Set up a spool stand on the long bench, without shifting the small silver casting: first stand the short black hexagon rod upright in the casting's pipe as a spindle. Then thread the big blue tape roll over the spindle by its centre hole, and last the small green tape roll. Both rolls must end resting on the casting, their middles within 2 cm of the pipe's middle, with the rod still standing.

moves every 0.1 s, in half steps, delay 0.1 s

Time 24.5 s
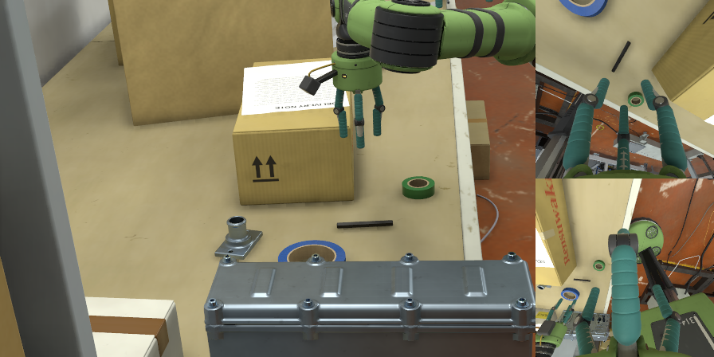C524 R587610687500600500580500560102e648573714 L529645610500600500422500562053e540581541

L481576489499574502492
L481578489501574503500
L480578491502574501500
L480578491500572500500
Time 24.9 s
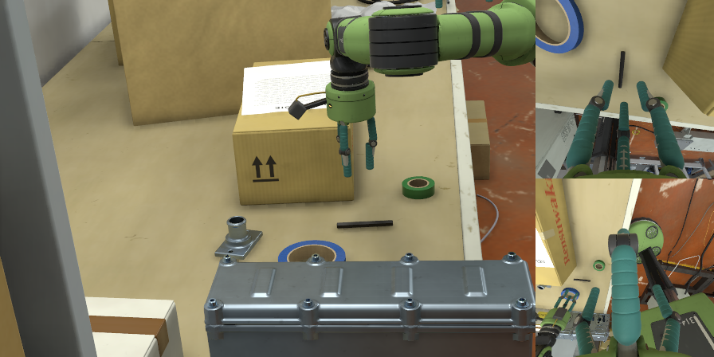C524 R587610687500600500580500560102e648573714 L525658608500600500456500590040e539583542

L480578491500570500500
L482568490500558500500
L486554493502544501500
L491532496502528501500
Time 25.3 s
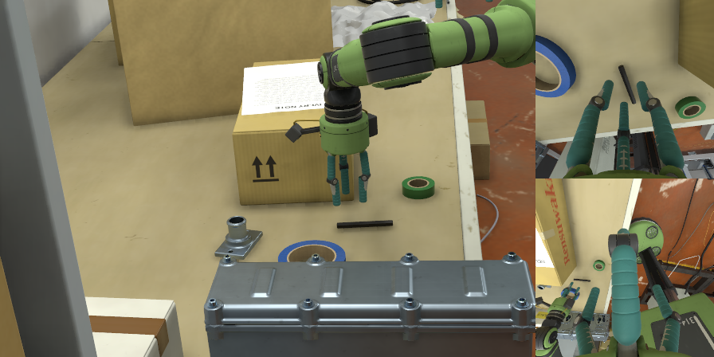C524 R587610687500600500580500560102e648573714 L522672607501600500495500600040e537588544

hold
L498504499
hold
hold
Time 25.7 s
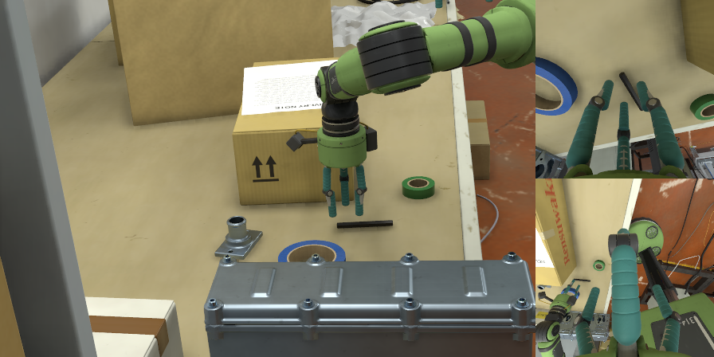C524 R587610687500600500580500560102e648573714 L521676606500600500507500600040e537590544

hold
L500504500
L500512500
L503526499
L503536499
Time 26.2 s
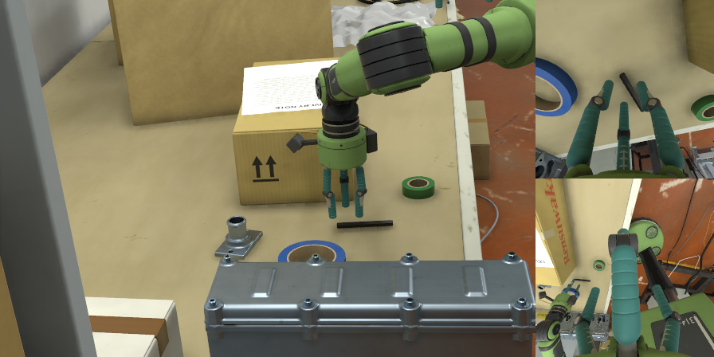C524 R587610687500600500580500560102e648573714 L521677606500600500507500600040e536590544

L503540499
L500534500
L500524500
L500516500
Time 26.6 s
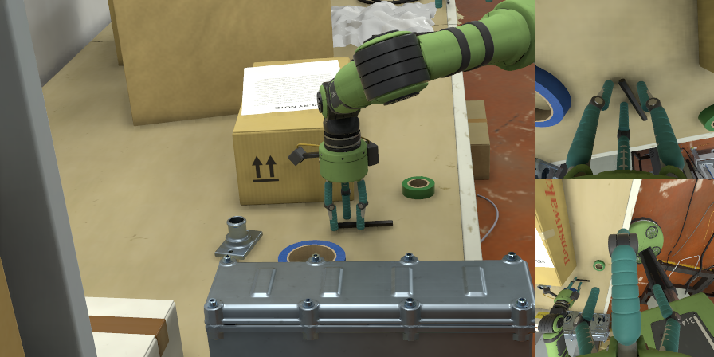C524 R587610687500600500580500560102e648573714 L521683606500600500507500600040e536593545

hold
hold
L500504500500500500473
hold
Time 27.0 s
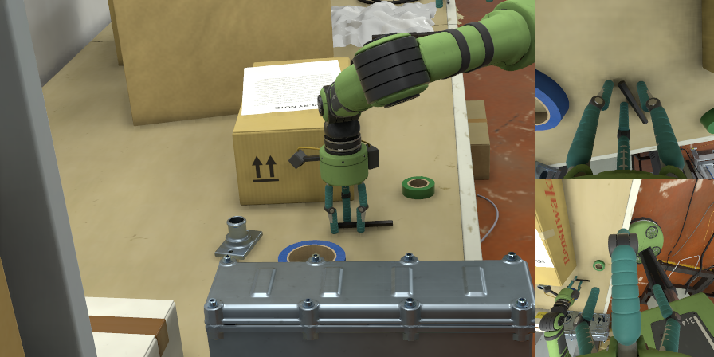C524 R588610687500600500580500560102e648573714 L521684606500600500507500600040e535594546

hold
hold
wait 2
L498498499500500500493
L498490499
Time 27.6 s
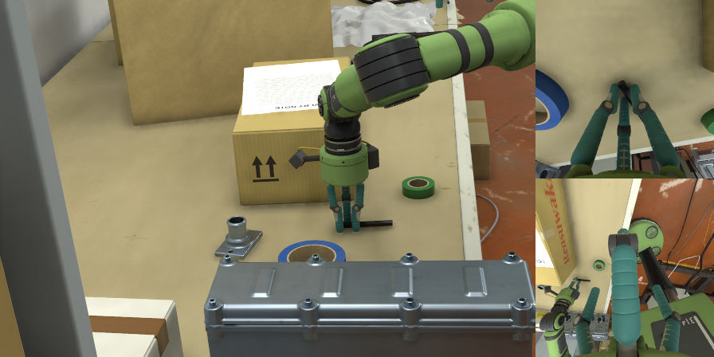C524 R588610687500600500580500560102e648573714 L521684606500600500507500600019e535594546

L498474499
L500452500
L502446501
L502452501
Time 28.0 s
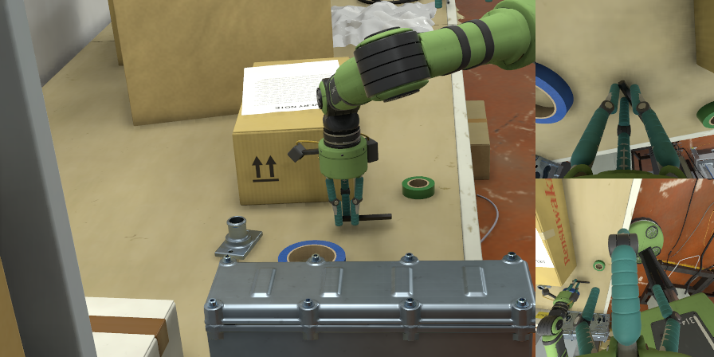C524 R587610687500600500580500560102e648573714 L521680606500600500507500600019e536592545

L500468500
L500484500
hold
hold
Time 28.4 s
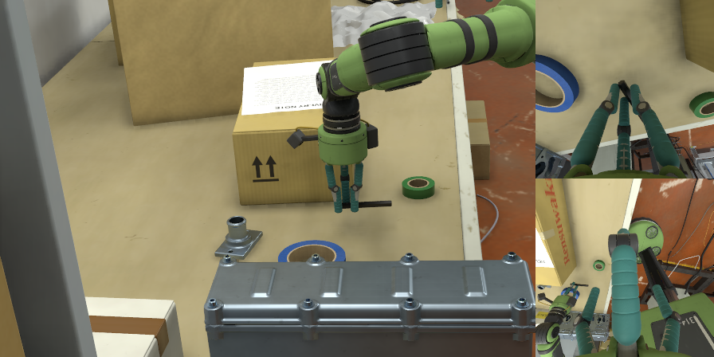C524 R587610687500600500580500560102e648573714 L521674606500600500507500600019e537588544

hold
L496494499501500506500
L488488499501500513500
L476476496504502527500
L467464495506504538500
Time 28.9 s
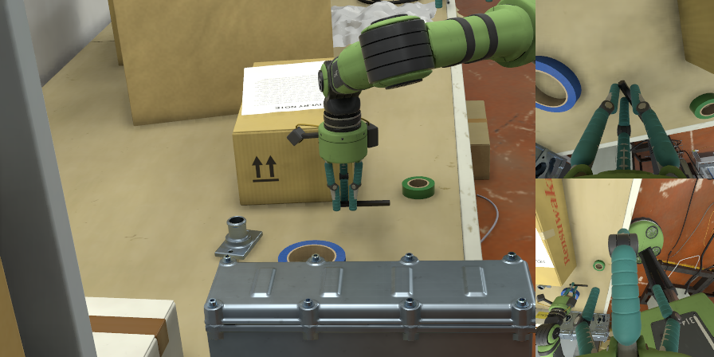C524 R587610687500600500580500560102e648573714 L520673606496600500507500600019e537587544

L458454493508504549504
L455450491507504553500
L452450492509504554500
L451452491509504554500
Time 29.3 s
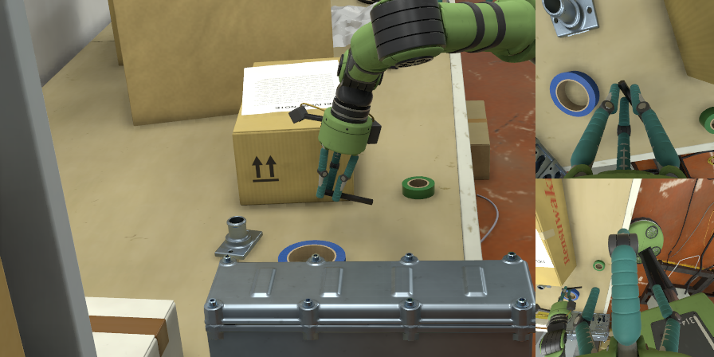C524 R587610687500600500580500560102e648573714 L513666605468595505510498600019e541579542

L450454492509504554500
L448456491508506556500
L445456492508506556500
L444460490508504556500
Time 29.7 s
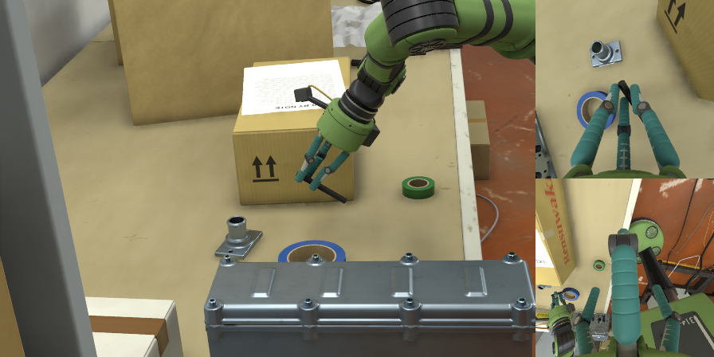C524 R587610687500600500580500560102e648573714 L504658603440579511513497599019e545574540

L442466489509504557500
L439472490509504557500
L436478488508506559500
L433482488508506556500
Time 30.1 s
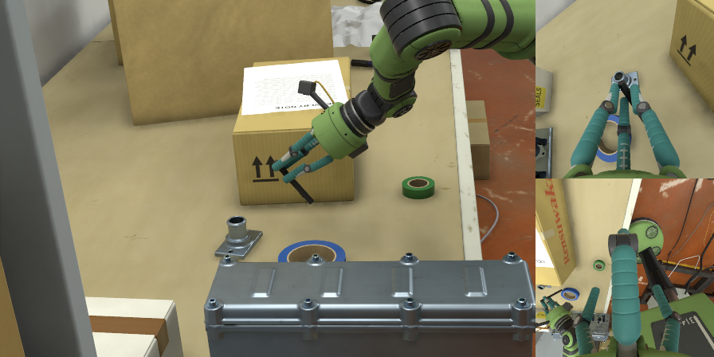C524 R587610687500600500580500560102e648573714 L494653601418555516517497599019e545576539

L433488488508506556500
L433490488508504556500
L433496488508504556500
L437498489507504551500
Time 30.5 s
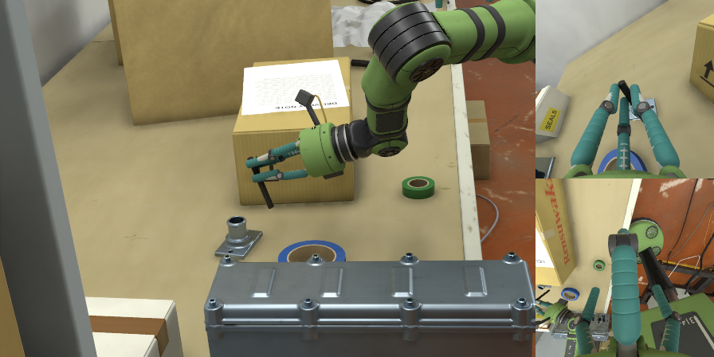C524 R587610687500600500580500560102e648573714 L483651599405524520520498598019e541584540

L451502491506504541500
L466502493504502527500
L482502495501502516500
hold
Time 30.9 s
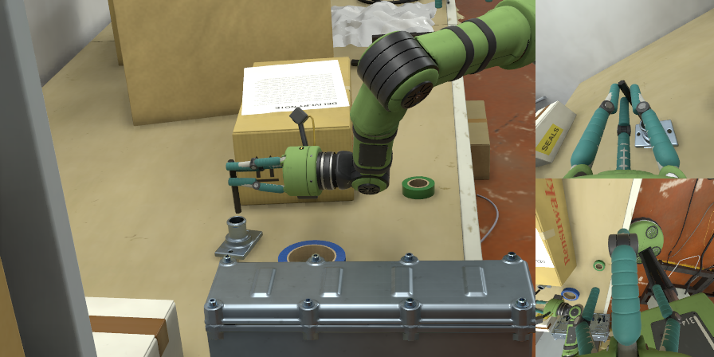C524 R587610687500600500580500560102e648573714 L474651597403501523523500597019e538594543

hold
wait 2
L500506500
L502514501501500498500
L502532501
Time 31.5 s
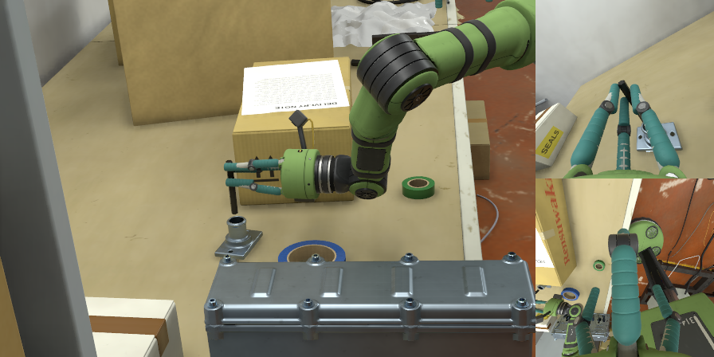C524 R587610687500600500580500560102e648573714 L474651597403500523523500597019e537595543

L502548501
L500562500
L500564500
L500556500
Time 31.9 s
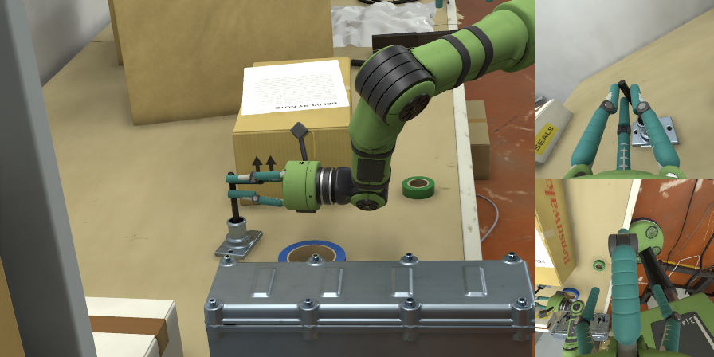C524 R587610687500600500580500560102e648573714 L474658597403500523523500597019e536600545

L500544500
L500528500
L500516500
L500508500
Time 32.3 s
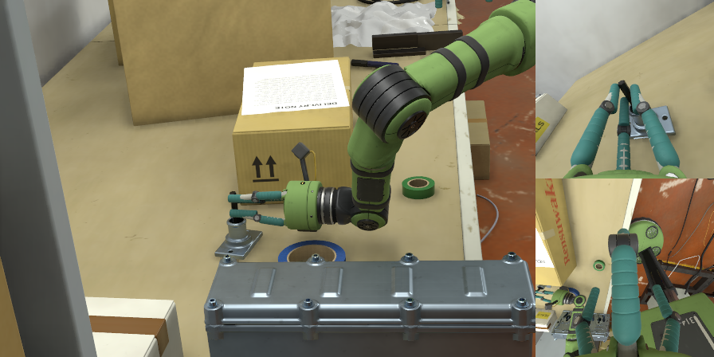C524 R587610687500600500580500560102e648573714 L474666597403500523523500597019e535607547

hold
hold
hold
L500500500500500500514
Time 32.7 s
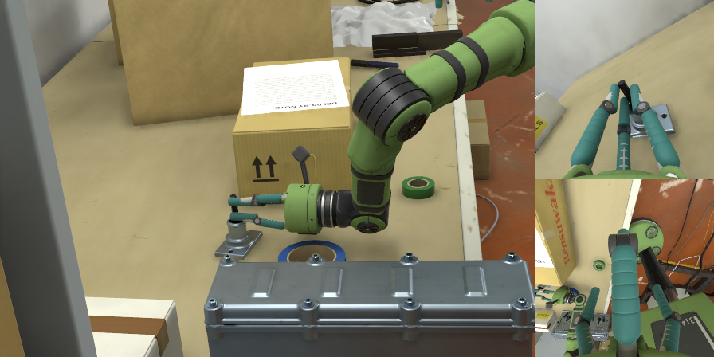C524 R587610687500600500580500560102e648573714 L474667597403500523523500597019e535608547

L500500500500500500510
hold
hold
L503498499
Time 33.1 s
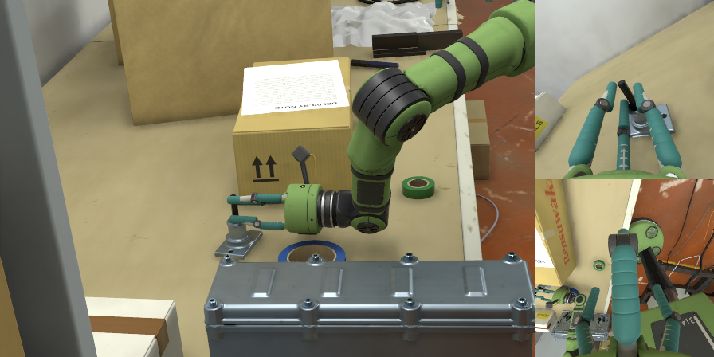C524 R587610687500600500580500560102e648573714 L474667597403500523523500597029e535608547

L508496498
L519490494
L533480491
L545462487
